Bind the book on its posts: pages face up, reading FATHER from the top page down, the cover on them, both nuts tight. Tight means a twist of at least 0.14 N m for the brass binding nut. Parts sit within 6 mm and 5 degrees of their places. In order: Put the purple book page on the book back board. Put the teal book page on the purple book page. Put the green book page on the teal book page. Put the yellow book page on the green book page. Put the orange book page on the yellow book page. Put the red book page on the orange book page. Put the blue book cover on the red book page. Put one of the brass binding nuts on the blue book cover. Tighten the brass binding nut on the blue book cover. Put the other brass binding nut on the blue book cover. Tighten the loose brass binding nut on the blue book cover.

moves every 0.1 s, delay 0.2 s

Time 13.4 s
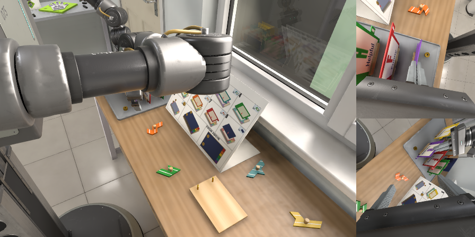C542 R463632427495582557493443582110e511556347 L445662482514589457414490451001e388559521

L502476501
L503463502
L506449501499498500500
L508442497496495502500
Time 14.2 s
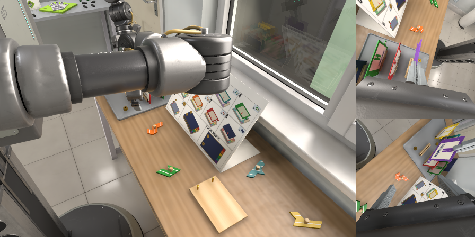C542 R463632427495582557493443582110e511556347 L450634480516586451421481441001e382550522

L535499448471462515500
L535504448471462514500
L534506450472464514500
L533506454475467513500
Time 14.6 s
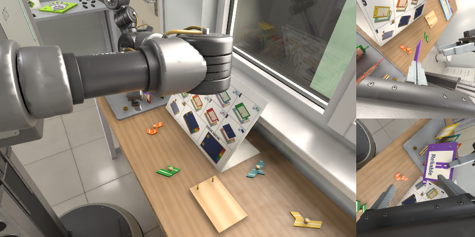C542 R463632428495582557493443582110e511556347 L464631458532566432469439427001e387556522

L528505463481474509500
L520504472488483505500
L512503483494492502500
L506502491
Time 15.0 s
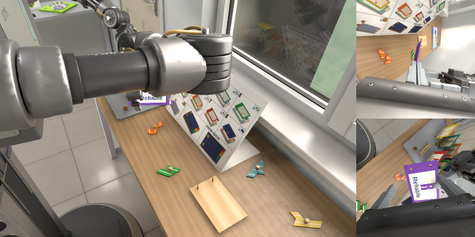C542 R463632428495582557493443582110e511556347 L475633444547553430501420440001e392565520

L502501497
hold
L500500499
hold
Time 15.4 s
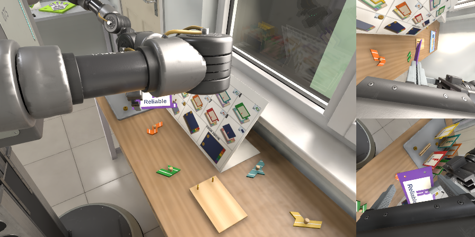C542 R463632428495582557493443582110e511556347 L477633440550551430505418443001e394568519

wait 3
R499505503
R498510507500501499500
R498514509
R498514509
R499511507
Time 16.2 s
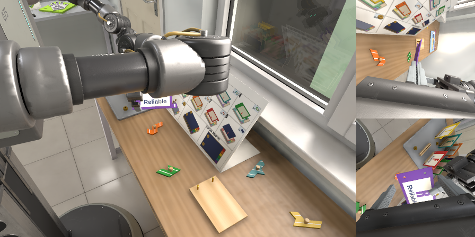C542 R463634429496582557493443582110e510558348 L477633440550551430504418443001e394568519

R499508505500500500485
R499505503
hold
hold
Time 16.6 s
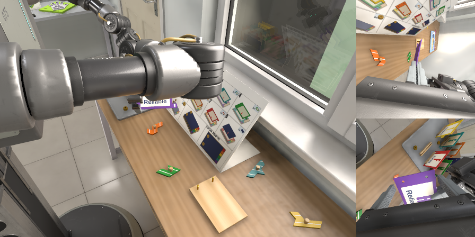C542 R462638432496582557494443582106e508562350 L477633440550551430504418443001e394568519

R500500500 L500499499500499500517
hold
R500500500500500500490
R500500500 L500500500
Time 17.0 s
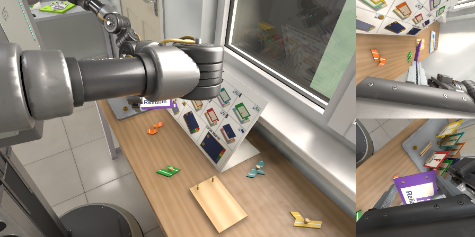C542 R462639432497582557493443582101e508562350 L477633440550552430505418443004e394568519

L500499501
L500496505e499493502
R501500499 L499492512500501500500
R505500494499503501500 L495488524502503499500
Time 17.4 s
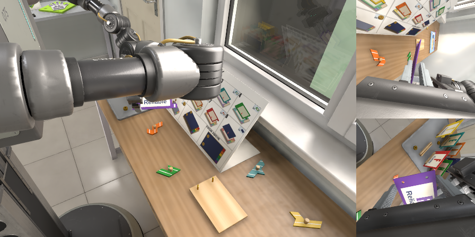C542 R462639432497582557493443582101e508562350 L477633440550551431505418443018e394568519

R512500487497506502500 L490486537505506498508
R524501473494512503500 L482489549509512495500
R536502460491518505500e513485477 L475495557513518493500
R544504450488522506500 L472501562516522492500
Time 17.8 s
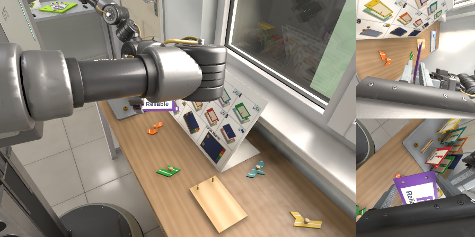C542 R466639429498583555499445583101e509562349 L474628452547554430500421439024e390562521

R548505446487524507500 L470503563518524491500
R550506444487525507500 L469506565519525491500
R549506444487525507500 L469507566519525491500
R548508444486525507500 L469509565518525491500e505486501
